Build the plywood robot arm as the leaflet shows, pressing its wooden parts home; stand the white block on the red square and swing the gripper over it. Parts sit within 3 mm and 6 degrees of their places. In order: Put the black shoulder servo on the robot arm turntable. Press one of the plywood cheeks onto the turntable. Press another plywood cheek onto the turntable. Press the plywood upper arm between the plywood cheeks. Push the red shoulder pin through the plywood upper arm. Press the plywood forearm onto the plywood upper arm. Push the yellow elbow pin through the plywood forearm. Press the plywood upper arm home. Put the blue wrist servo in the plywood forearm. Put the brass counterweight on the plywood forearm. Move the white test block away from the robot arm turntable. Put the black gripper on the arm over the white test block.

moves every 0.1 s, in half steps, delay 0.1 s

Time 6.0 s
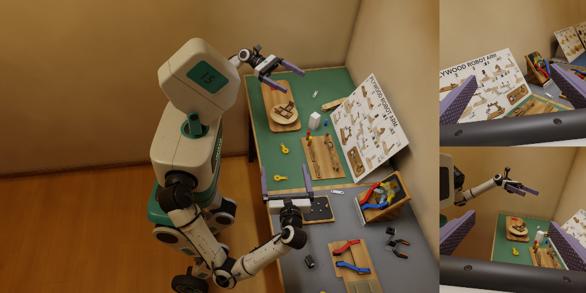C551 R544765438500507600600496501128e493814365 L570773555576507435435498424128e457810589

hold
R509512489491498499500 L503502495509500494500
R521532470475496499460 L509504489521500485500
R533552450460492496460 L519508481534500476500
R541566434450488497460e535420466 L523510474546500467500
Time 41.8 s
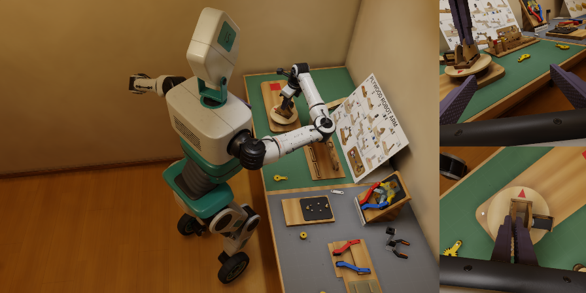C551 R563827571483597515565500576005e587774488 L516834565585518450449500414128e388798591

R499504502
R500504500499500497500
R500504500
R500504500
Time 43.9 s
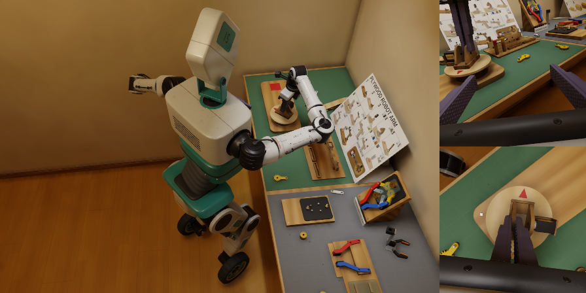C551 R563831571485598514565499576005e587776489 L515833565585518450449500414128e388798591

R503502499500500500500
R503496499
R502494501
R502494501500500500500
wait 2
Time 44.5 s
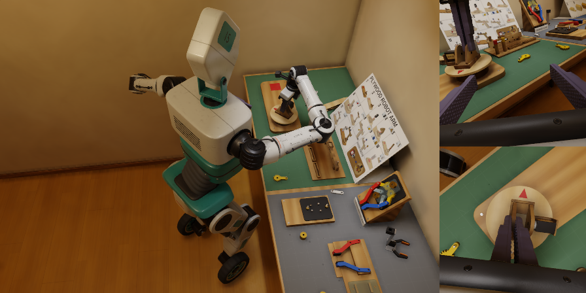C551 R563831571484598514565500576005e587776489 L516834565585518450449500414128e388798591

R503494499500500500511
hold
hold
hold
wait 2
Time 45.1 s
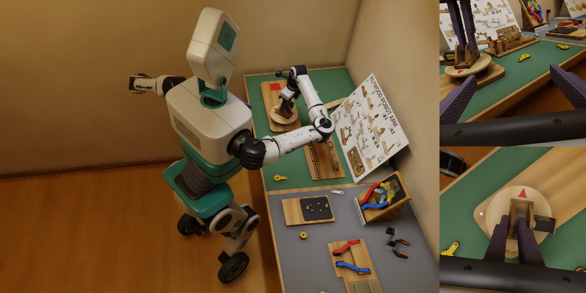C551 R563830571484598514565500576016e587775489 L516833565585518450449500414128e388798591

R500492500
R502478497
R510458495502496497500
R523438498504488490500
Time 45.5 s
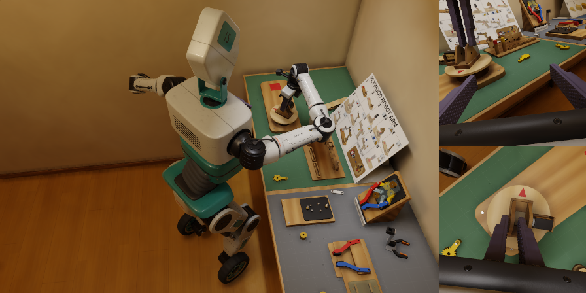C551 R564827571485598514564499577016e587774489 L516834565585518450449500414128e388798591

R536448506506474483500
R549486519509460470500
R561518531509450463536
R569530540506448459500
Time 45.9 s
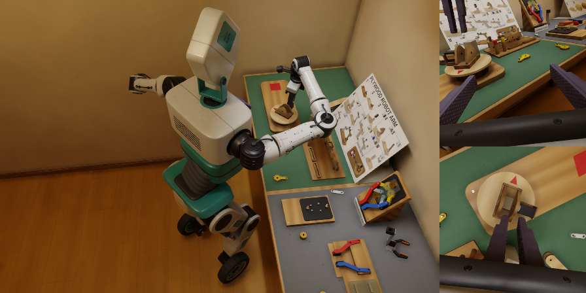C551 R573820574498598518543485589016e587768489 L516834565585518450449500414128e388798591

R579532551505452458500
R591530559501454456500
R601530560499454452500
R610530558496456450500
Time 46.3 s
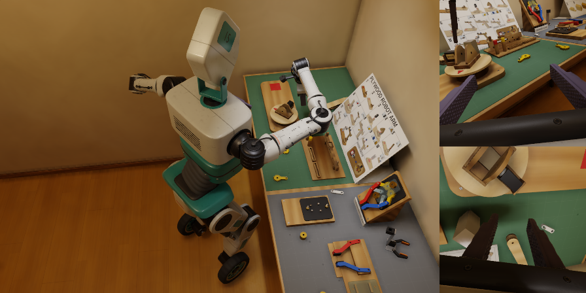C551 R591827585522595523501477597052e584767494 L516834565585518450449500414128e388798591

R611532545491460450500
R608534522489464449500
R594536504489470453500
R576538495492480464500
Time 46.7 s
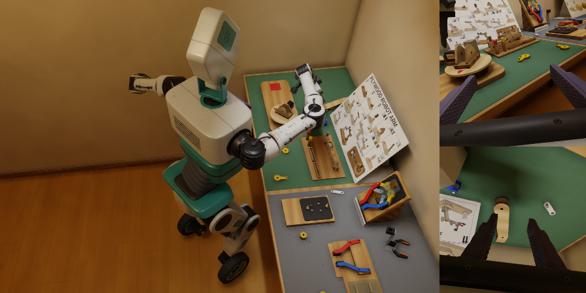C551 R615834593548584526465491593052e580769501 L516834565585518450449500414128e388798591

R552534497496488476500
R531526500497496489500
R515514502
R503506502501500498500
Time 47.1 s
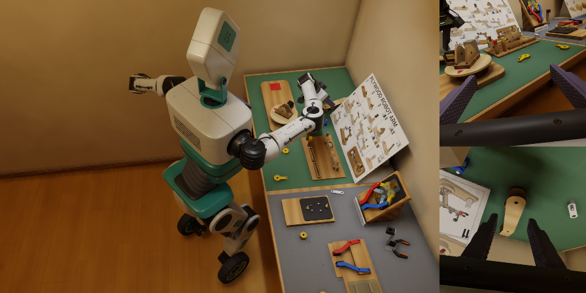C551 R625840593558577527458500591052e579773501 L516834565585518450449500414128e388798591

hold
hold
hold
R513516506500502500500
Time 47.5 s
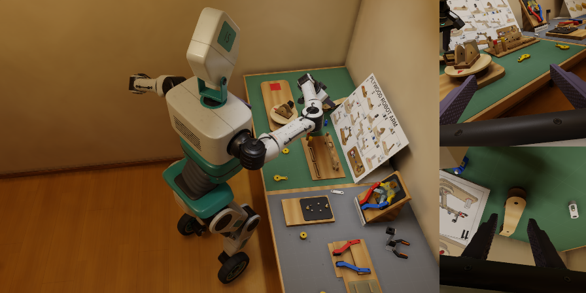C551 R625841593558576528457500590052e579773501 L516834565585518450449500414128e388798591

R528532512500504500500
R531538514500504500500
R528532512500502500500
R519524507
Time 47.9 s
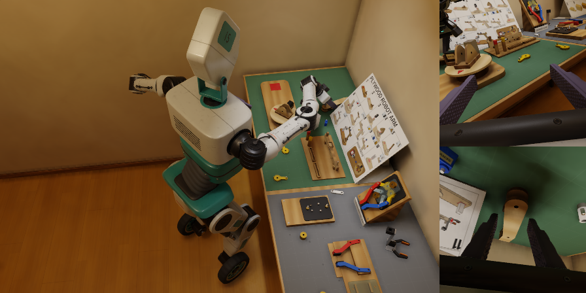C551 R631847595559577526460500591052e574777506 L516834565585518450449500414128e388798591

R511516505
hold
R502502501
hold
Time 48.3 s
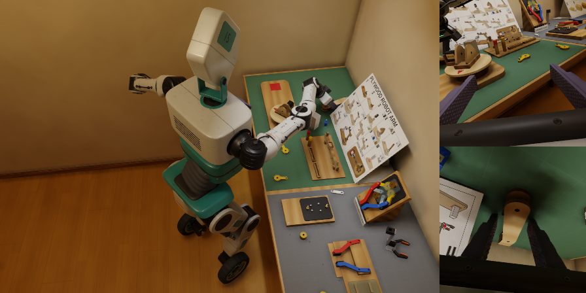C551 R633850596559577526460500591052e570780509 L516834565585518450449500414128e388798591

R500500500500500500460
R500500500500500500460
R500500500500500500460
hold
R500500500500500500460
hold
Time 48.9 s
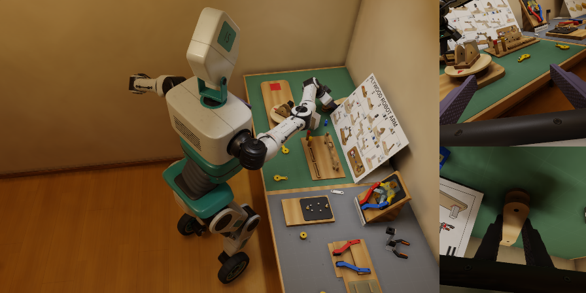C551 R633850596559577526460500591032e570780510 L516834565585518450449500414128e388798591

R500498500
R500490500
R500478500
R500470500
R500466500
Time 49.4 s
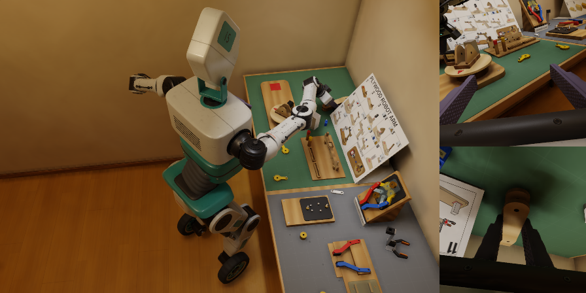C551 R633848596559577526459500591031e571779509 L516834565585518450449500414128e388798591

R500470500
R500480500
R502490501
hold
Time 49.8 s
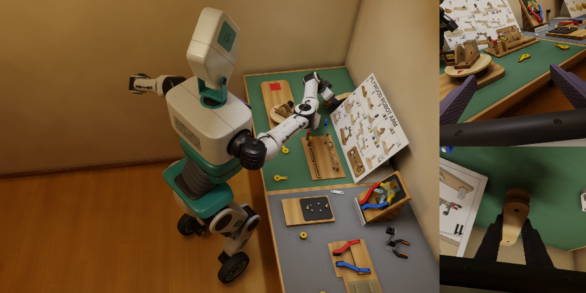C551 R633842596559577526460500591031e573775508 L516834565585518450449500414128e388798591

hold
R486478503508510503500
R470460507519522507500
R454458509528532512500
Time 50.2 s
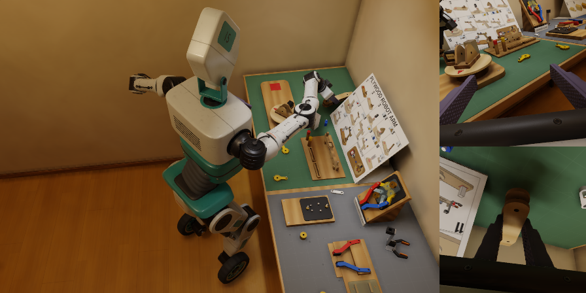C551 R632840597559577526462497593031e573774507 L516834565585518450449500414128e388798591

R444466510534540517500
R440464510538544519500
R436462505539544517500
R433456498539544517500
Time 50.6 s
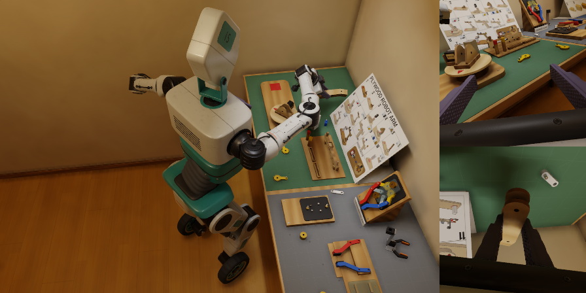C551 R620831599558576528492471595031e576770505 L516834565585518450449500414128e388798591

R433448494539544517500
R432440488540544520500
R431436483540544520500
R432430477539544517500
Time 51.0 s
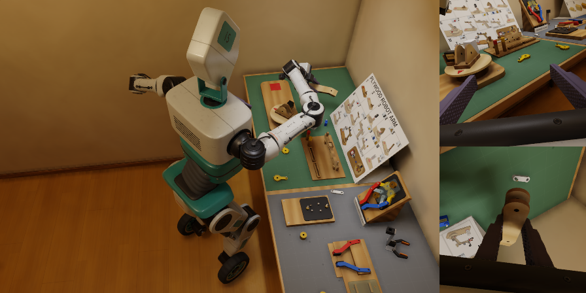C551 R605819597558575532527445579031e579767502 L516834565585518450449500414128e388798591

R433428475539544517500
R436432474541542518500e503498499
R436440474540542520500
R440448472540542520500e498490503
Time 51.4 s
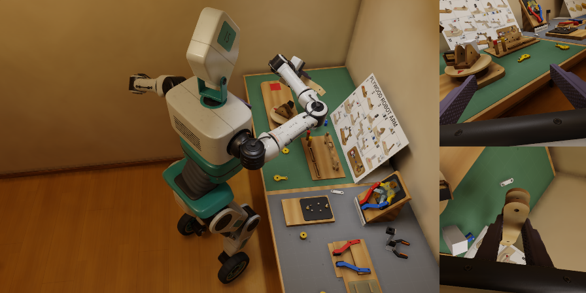C551 R590804592559572536557431545031e581764499 L516833565585518450449500414128e388798591

R443456474542542519500e497462501
R446466476542542519500e500452496
R449476476541540521500e498454496
R451484477541538521500e495450497
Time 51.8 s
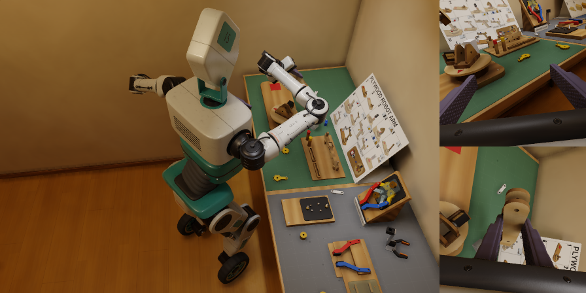C551 R577794586561569540574433502031e581758499 L516834565585518450449500414128e388798591

R454498476541538521500e492454497
R457504478543538522500e489464503
R460510477543536522500e491476504
R468520480536530518500e491484506
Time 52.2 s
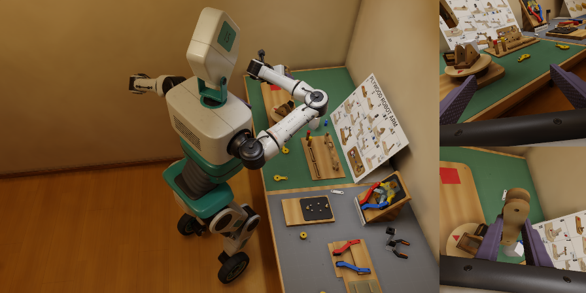C551 R567792581562564544578452460031e579749499 L516834565585518450449500414128e388798591

R476528485527522514500e490490508
R488530493514512508500e497502505
R497528498505504503500e500510504
R500522500
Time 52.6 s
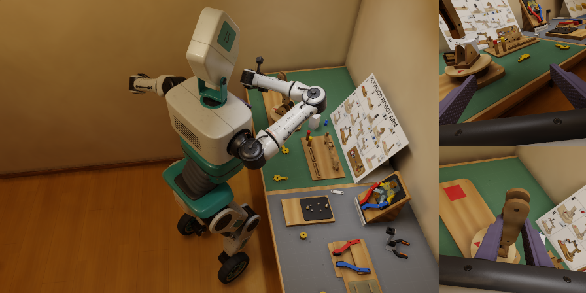C551 R562797577564561547574471439031e578747500 L516834565585518450449500414128e388798591

R497512501
hold
hold
hold
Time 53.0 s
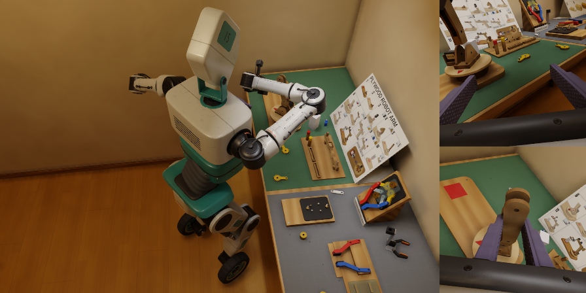C551 R561801577564561547573471439031e578748501 L516834565585518450449500414128e388798591

R503502499500502500500
hold
R500504500500502500500
R500504500
R500504500500502500500
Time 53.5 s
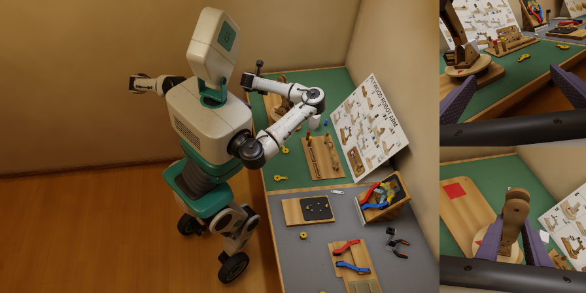C551 R562801577564561546573471438031e577749501 L516834565585518450449500414128e388798591

R500504500
R500506500
R500506500
R500504500
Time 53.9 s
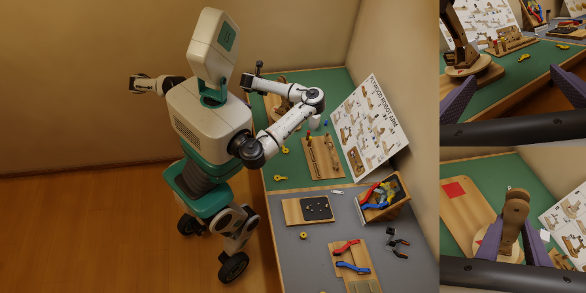C551 R562802577564561546572471437031e577749502 L516834565585518450449500414128e388798591

hold
hold
R500504500
R500510500
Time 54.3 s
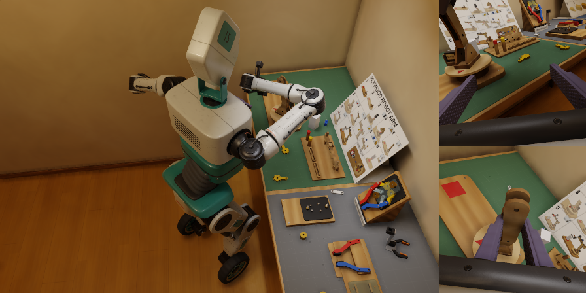C551 R562803577564561546572471437031e577750502 L516834565585518450449500414128e388798591

R500516500
R498520499
R498522499
R500522500
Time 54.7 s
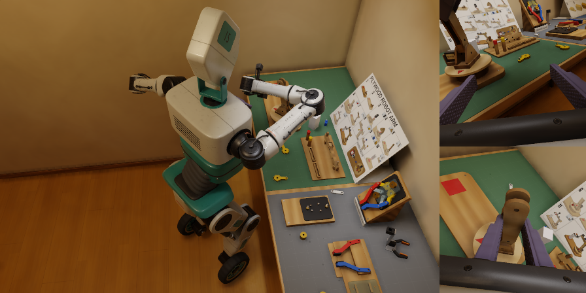C551 R562807577564561546572471437031e577751502 L516834565585518450449500414128e388798591

R500522500
R500520500
R500516500
R500510500
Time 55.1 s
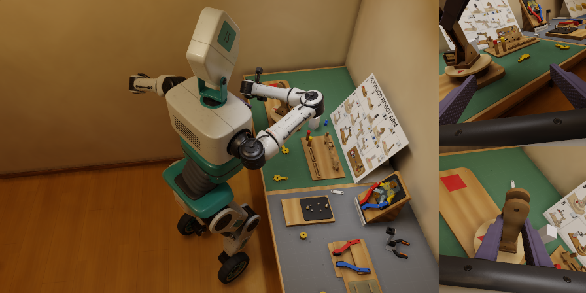C551 R562811577564561546572471437031e577754503 L516834565585518450449500414128e388798591

R500506500
R500504500
R500506500
R500506500
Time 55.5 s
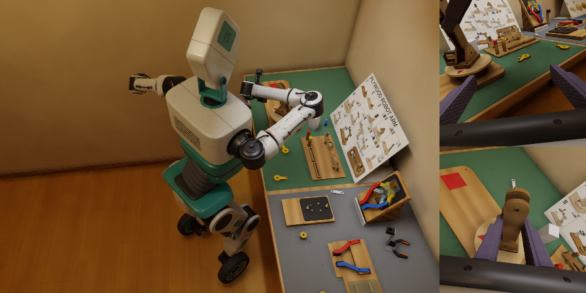C551 R562813577564561546572471437031e577755503 L516834565585518450449500414128e388798591

R500504500
R500502500
hold
hold
R500504500
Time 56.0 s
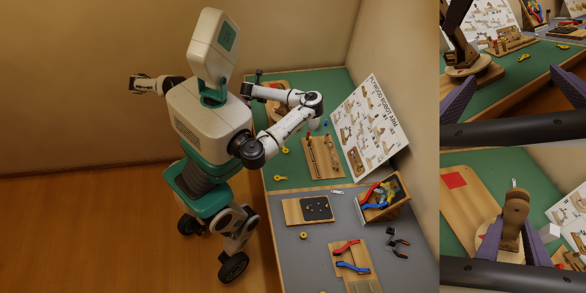C551 R562814577564561546572471437031e577755503 L516834565585518450449500414128e388798591

R500508500
R500510500
R500510500499500502500
R502510501500500504500
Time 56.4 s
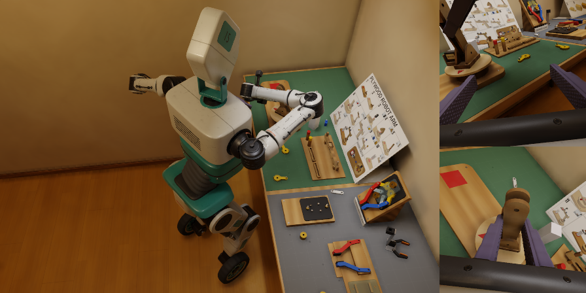C551 R562815577564561546572471437031e577756503 L516834565585518450449500414128e388798591

R502514501499500506500
R502520501499500509500
R502522501498500511500
R502524501
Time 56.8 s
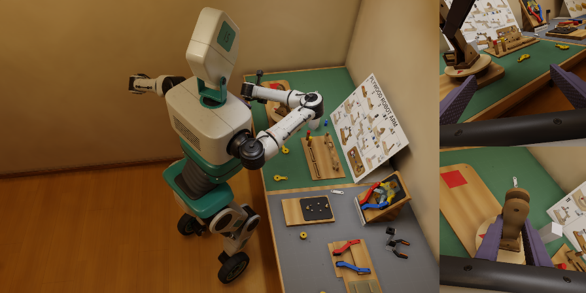C551 R562815578564562546572473437031e578757503 L515833565585518450449500414128e388798591

R502522501
R502514501498498503500
R500506500498498499500
R501500498499500497500
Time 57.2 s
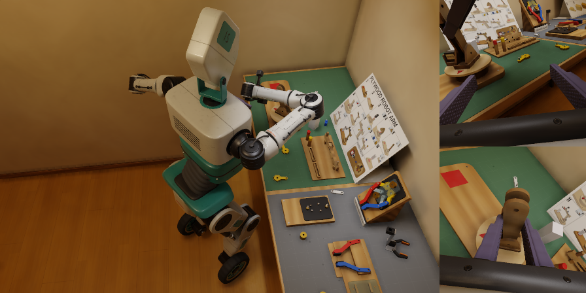C551 R562816578563562546573472437031e578757503 L516834565585518450449500414128e388798591

R501494498
hold
hold
R501494498501500498514
hold
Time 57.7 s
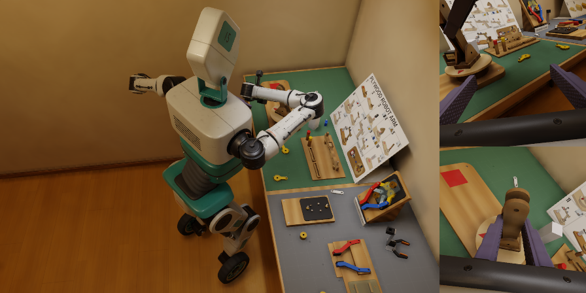C551 R562816577564562546573472437031e577757503 L516834565585518450449500414128e388798591

hold
hold
R492496497
R483486489e492478505
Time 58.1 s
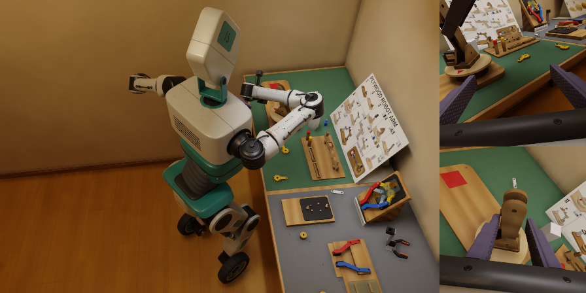C551 R562815577564561546572472437045e578756503 L516834565585518450449500414128e388798591

R477472476494498501500e491452499
R478458460488494504500e502446482
R500456446479486511489e530454443
R535466439468474518500
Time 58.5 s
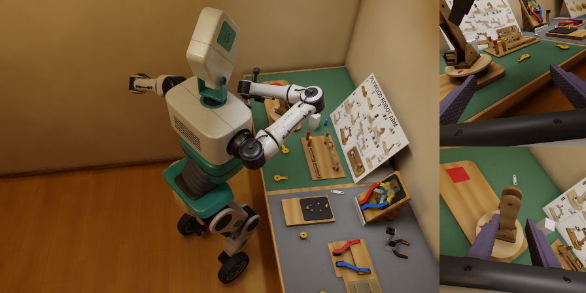C551 R557807571561566545575470442045e577748502 L516834565585517450449500414128e388798591

R558480440466464524500
R565494444473460528500
R564506450481460526500
R562516454490460524500
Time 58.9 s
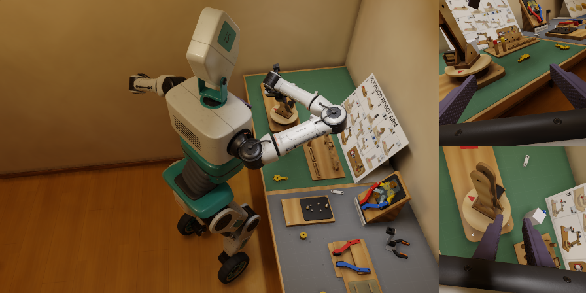C551 R570804558535584541593475471034e591746474 L516834565585518450449500414128e388798591

R561524455498460522500
R557530453505462522500
R553536448512466519500
R547540442518468516500
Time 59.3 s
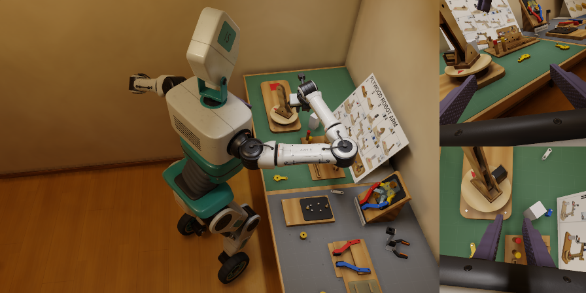C551 R582810547507587548600492500034e595756445 L516834565585518450449500414128e388798591

R542544439522472514500
R535550439524476510500
R528552451522480506500
R518550471518486504500
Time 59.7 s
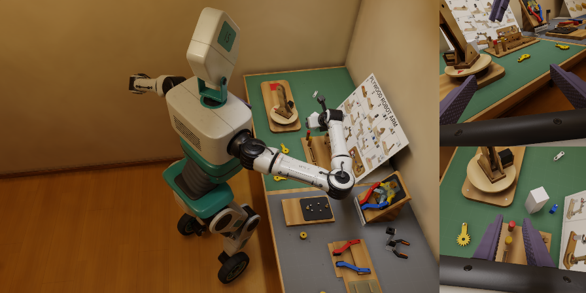C551 R591820534488578562598500519034e589767421 L516834565585518450449500414128e388798591

R508542491513490501500
R501530503507494500500
R499516506
hold
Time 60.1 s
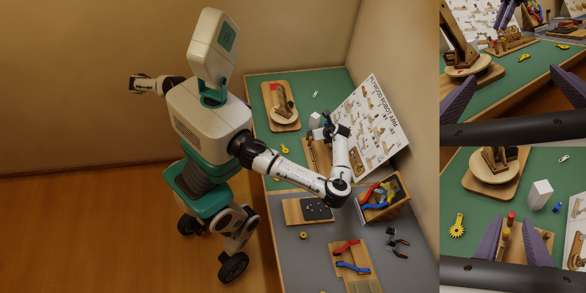C551 R593828533482572567597500526034e585771415 L516834565585518450449500414128e388798591

R499502502
hold
hold
R495514516
R491530530
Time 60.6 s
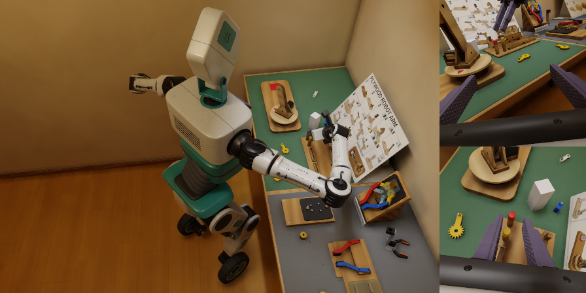C551 R593828533482572567597500526034e586771415 L516834565585518450449500414128e388798591

R491536534e516506531
R493534531
R495522523
R496516514
